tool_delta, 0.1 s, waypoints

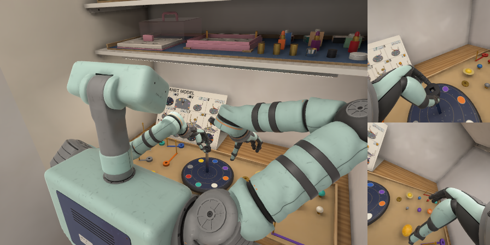R 175 465 624, -7 99 12, 87 0 49, 81, tips 13 -10 103, 18 89 104, 3 89 105. L 66 572 819, 44 86 -25, -49 -1 -87, 17, tips 12 -18 104, 12 -59 105, 5 -38 53. Base. Camera 737, -3 48 88, 100 6 0

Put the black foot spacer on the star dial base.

R500500500500500500500 L492500513500500500486t502480495i503520494m500500500 B500501500
